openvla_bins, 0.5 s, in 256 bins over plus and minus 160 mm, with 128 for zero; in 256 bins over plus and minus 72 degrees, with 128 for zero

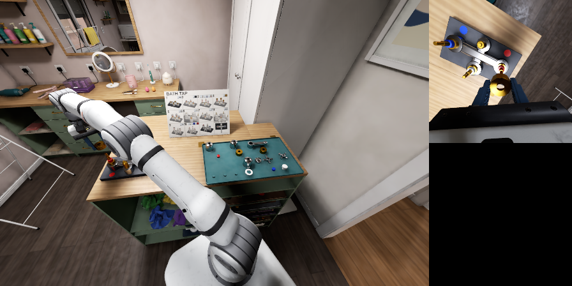R -536 9 682, 1 74 67, -76 45 -48, 39. Base. Head -31 43. Camera 657, 0 -73 -68

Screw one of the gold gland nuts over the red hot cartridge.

126 140 139 128 127 127 71 128 128 128 128 128
